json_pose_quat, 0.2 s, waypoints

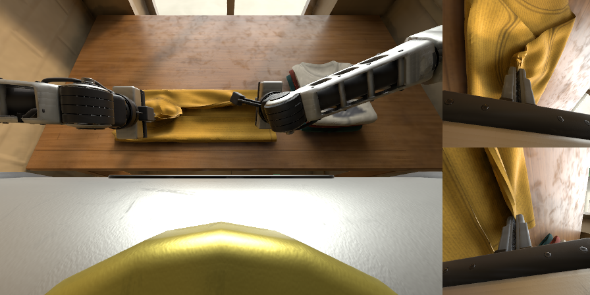R 402 -117 828, 68 0 -73, 73 0 68, 3. L 340 207 839, 48 0 -88, 88 0 48, 4. Base. Head 0 69. Camera 96 0 1223, 36 0 -93, 0 -100 0
{"right": {"position": [0.402, -0.117, 0.828], "rotation": [0.259, 0.658, 0.658, 0.260], "gripper": 0.003}, "left": {"position": [0.340, 0.207, 0.839], "rotation": [0.173, 0.685, 0.686, 0.174], "gripper": 0.004}, "base": [0.000, 0.000, 0.000], "head": [0.000, 1.201]}

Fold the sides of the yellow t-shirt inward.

{"right": {"position": [0.402, -0.118, 0.829], "rotation": [0.250, 0.661, 0.662, 0.250], "gripper": 0.001}, "left": {"rotation": [0.169, 0.686, 0.687, 0.170], "gripper": 0.002}}
